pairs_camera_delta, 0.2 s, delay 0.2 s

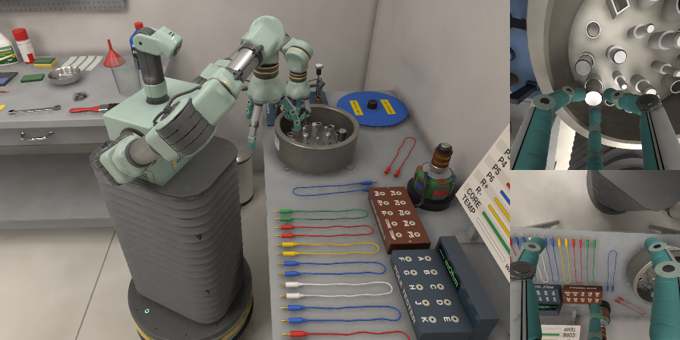R 29 -109 1006, 2 78 63, 45 -57 69, 142, tips 0 -82 147, 71 41 147, -71 41 147. L 153 -198 1435, 3 78 63, 71 42 -56, 28, tips 0 23 146, 20 -12 145, -18 -11 146. Base. Camera 1707, -2 -78 -63

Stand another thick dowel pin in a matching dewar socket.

R: position x=+0 y=+0 z=+0 rotation rx=+0.0 ry=+0.1 rz=-0.1 | L: position x=+21 y=-64 z=+12 rotation rx=+0.0 ry=+1.9 rz=+1.6 grip=+3 thumb thumb_x=+0 thumb_y=+1 thumb_z=+1 index index_x=+1 index_y=+0 index_z=+1 middle middle_x=-3 middle_y=-1 middle_z=+1 | base forward=+0 left=+0 turn_left=+0.0
